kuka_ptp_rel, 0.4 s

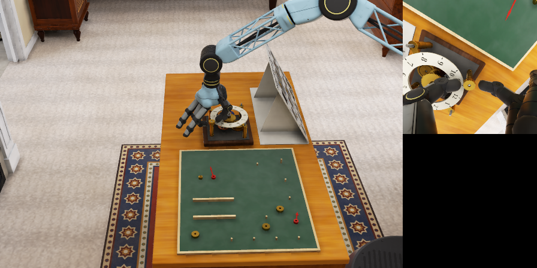R joints 21 64 27 66 -29 56 -32, 892 -112 89, -1 0 -100, 76 64 0, 34, tips 0 -30 157, 30 124 157, 0 27 160, -30 124 157. Torso joints 606. Camera 600 1388 1205, 17 -78 -61, -98 -21 -1

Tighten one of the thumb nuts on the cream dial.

PTP_REL {A1 -0.04, A2 0.03, A3 -0.02, A4 -0.05, A5 0.01, A6 0.02, A7 0.01}
GRIP(22.1)
SET_thumb({thumb_x 0.0, thumb_y 4.8, thumb_z -0.6})
SET_middle({middle_x 0.0, middle_y -7.7, middle_z 0.1})
